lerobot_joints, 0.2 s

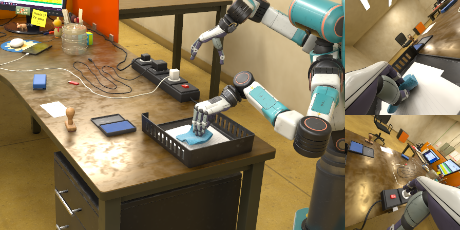R joints 127 14 -82 102 -105 97 -93, 547 80 171, 0 0 -100, 100 0 0, 93, tips 15 -10 122, 21 103 119, 4 105 123, -13 105 119, -28 101 98. L joints 9 80 12 139 32 -92 75, 495 416 32, 21 23 -95, -78 -54 -31, 0, tips 15 -37 123, 21 -54 121, 5 -51 125, -13 -48 120, -27 -50 106. Torso joints 143. Camera 168 2120 858, 22 -89 -41, -96 -26 5
{"right_j1.pos": 127.2, "right_j2.pos": 13.6, "right_j3.pos": -81.8, "right_j4.pos": 102.3, "right_j5.pos": -104.6, "right_j6.pos": 97.4, "right_j7.pos": -93.4, "right_grip.pos": 100, "right_thumb_x.pos": 14.8, "right_thumb_y.pos": -9.7, "right_thumb_z.pos": 122.0, "right_index_x.pos": 21.3, "right_index_y.pos": 103.4, "right_index_z.pos": 119.1, "right_middle_x.pos": 3.9, "right_middle_y.pos": 105.1, "right_middle_z.pos": 122.9, "right_ring_x.pos": -12.6, "right_ring_y.pos": 105.4, "right_ring_z.pos": 119.5, "right_little_x.pos": -28.4, "right_little_y.pos": 101.5, "right_little_z.pos": 98.4, "left_j1.pos": 9.3, "left_j2.pos": 80.5, "left_j3.pos": 11.6, "left_j4.pos": 139.2, "left_j5.pos": 32.0, "left_j6.pos": -92.2, "left_j7.pos": 75.0, "left_grip.pos": 0, "left_thumb_x.pos": 15.1, "left_thumb_y.pos": -37.4, "left_thumb_z.pos": 123.0, "left_index_x.pos": 21.2, "left_index_y.pos": -53.8, "left_index_z.pos": 120.8, "left_middle_x.pos": 4.6, "left_middle_y.pos": -51.0, "left_middle_z.pos": 124.7, "left_ring_x.pos": -12.7, "left_ring_y.pos": -48.1, "left_ring_z.pos": 119.9, "left_little_x.pos": -27.0, "left_little_y.pos": -49.7, "left_little_z.pos": 105.9, "t1.pos": 142.9}

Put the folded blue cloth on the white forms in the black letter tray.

{"right_j1.pos": 127.2, "right_j2.pos": 13.6, "right_j3.pos": -81.9, "right_j4.pos": 102.2, "right_j5.pos": -104.6, "right_j6.pos": 97.4, "right_j7.pos": -93.4, "right_grip.pos": 100, "right_thumb_x.pos": 14.8, "right_thumb_y.pos": -9.7, "right_thumb_z.pos": 122.0, "right_index_x.pos": 21.3, "right_index_y.pos": 103.4, "right_index_z.pos": 119.1, "right_middle_x.pos": 3.9, "right_middle_y.pos": 105.1, "right_middle_z.pos": 122.9, "right_ring_x.pos": -12.6, "right_ring_y.pos": 105.3, "right_ring_z.pos": 119.5, "right_little_x.pos": -28.4, "right_little_y.pos": 101.5, "right_little_z.pos": 98.4, "left_j1.pos": 9.7, "left_j2.pos": 80.7, "left_j3.pos": 11.7, "left_j4.pos": 139.2, "left_j5.pos": 33.3, "left_j6.pos": -92.6, "left_j7.pos": 75.0, "left_grip.pos": 49, "left_thumb_x.pos": 15.1, "left_thumb_y.pos": -9.0, "left_thumb_z.pos": 123.5, "left_index_x.pos": 21.3, "left_index_y.pos": -85.0, "left_index_z.pos": 123.3, "left_middle_x.pos": 3.5, "left_middle_y.pos": -87.9, "left_middle_z.pos": 124.8, "left_ring_x.pos": -13.8, "left_ring_y.pos": -89.3, "left_ring_z.pos": 121.6, "left_little_x.pos": -30.8, "left_little_y.pos": -85.3, "left_little_z.pos": 105.0, "t1.pos": 142.8}
